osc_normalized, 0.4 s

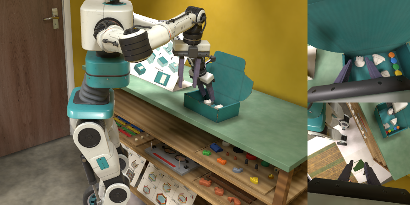R 346 -307 260, 0 9 -100, 100 1 0, 43. L 540 78 49, 39 32 -86, 54 -84 -7, 53. Base. Camera 85 -1538 722, 10 91 -40, 99 -9 4

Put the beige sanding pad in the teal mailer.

[0.000, 0.000, 0.000, 0.000, 0.000, 0.000, 0.32, -0.248, 0.214, 0.468, -0.062, 0.091, -0.036, 0.18, 0.000, 0.000, 0.000]
